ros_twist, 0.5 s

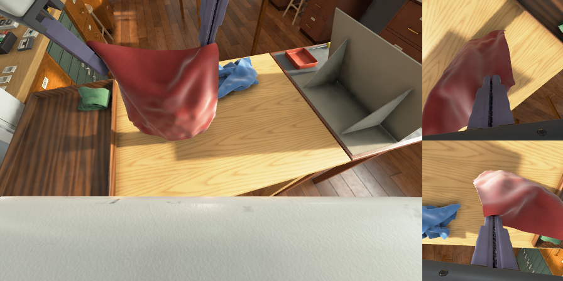R 464 9 336, 19 22 -96, -30 94 16, 2. L 429 226 297, 29 -17 -94, 51 86 0, 2. Base. Head 0 60. Camera 137 0 504, 50 0 -87, 0 -100 0

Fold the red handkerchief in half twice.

right_twist: {linear: {x: -0.008, y: -0.003, z: 0.026}, angular: {x: 0.01, y: -0.02, z: 0.00}}
right_gripper: {position: 0.001}
left_twist: {linear: {x: -0.004, y: -0.003, z: 0.016}, angular: {x: 0.00, y: 0.00, z: 0.00}}
left_gripper: {position: 0.000}
cmd_vel: {linear: {x: 0.000, y: 0.000}, angular: {z: 0.000}}
head: {pan: 0.00, tilt: 0.00}
